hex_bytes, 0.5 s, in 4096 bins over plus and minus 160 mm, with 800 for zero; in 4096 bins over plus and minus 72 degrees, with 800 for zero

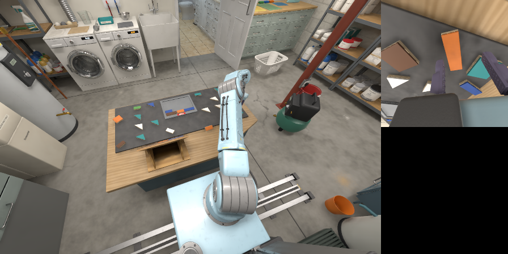R 324 693 772, 0 100 0, 75 0 -66, 56. Base. Camera 743, 0 80 60, 100 0 0

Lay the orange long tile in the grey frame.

7F48048ED8007FF7F4832800800800
